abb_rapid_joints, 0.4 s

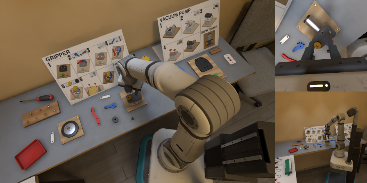R joints 47 1 128 0 51 52, 303 -258 924, 0 0 -100, -99 15 0, 37. Torso joints 380. Base. Camera 196 114 1651, 10 -46 -88, -99 -14 -3
MoveAbsJ [46.7,0.6,128.2,-0.2,51.0,52.1], vmax, fine, tool0;
g_MoveTo 37.2;
Set_torso [380.0];
Set_base [0.0,0.0,0.0];

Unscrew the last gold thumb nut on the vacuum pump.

MoveAbsJ [43.2,1.2,128.7,0.2,50.1,57.3], vmax, fine, tool0;
Set_base [-0.2,0.0,0.0];
